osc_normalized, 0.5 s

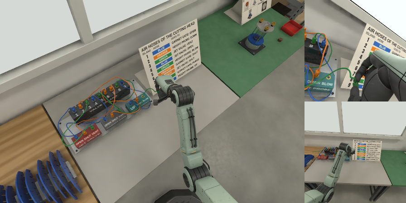R 745 -148 143, 14 2 -99, 94 -31 13, 3, tips 22 38 129, 25 68 130, 8 53 76, -13 51 68. Base. Camera 384 187 948, 36 -30 -88, -52 -85 7

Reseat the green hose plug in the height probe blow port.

[0.290, 0.235, -0.028, 0.515, -0.108, -0.124, 0.99, 0.004, 0.028, -0.010, 0.007, -0.028, -0.017, 0.000, 0.003, -0.007, 0.000, 0.006, -0.006, 0.000, 0.000, 0.000]
